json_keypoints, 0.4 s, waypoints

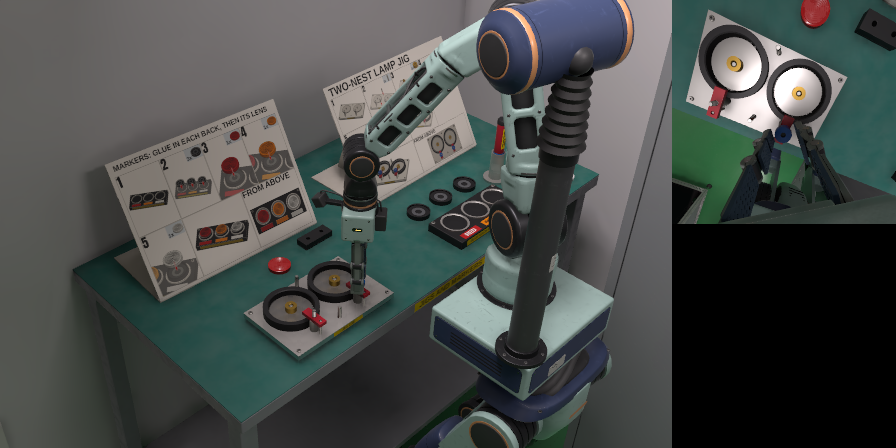R 284 170 963, -1 0 -100, 63 -77 0, 37. Base. Camera -610 1094 2055, 58 -56 -60, -69 -72 1
{"arm": {"points": [285.1, 169.9, 1082.6, 266.0, 191.9, 962.7, 302.4, 147.5, 962.5]}, "base": [0.0, 0.0, 0.000]}

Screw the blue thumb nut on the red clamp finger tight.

{"arm": {"points": [286.5, 169.6, 1082.7, 272.7, 181.9, 962.8, 297.3, 157.8, 962.5]}, "base": [-0.1, 0.1, 0.000]}
